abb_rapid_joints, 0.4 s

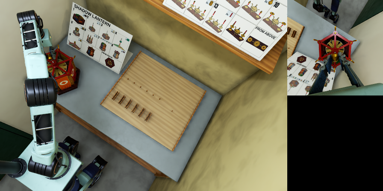R joints -17 32 36 79 -18 76 -172, 444 349 286, -1 -1 -100, -71 70 0, 27. Torso joints 377. Base. Camera 156 -275 1321, 34 9 -93, 53 -84 12
MoveAbsJ [-16.8,31.9,35.7,78.6,-18.4,76.0,-172.3], vmax, fine, tool0;
g_MoveTo 26.6;
Set_torso [377.3];
Set_base [0.0,0.0,0.0];

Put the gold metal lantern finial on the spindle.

MoveAbsJ [-16.8,33.1,35.2,81.7,-19.3,71.9,-171.5], vmax, fine, tool0;
g_MoveTo 0.0;
Set_base [0.0,-0.1,0.0];
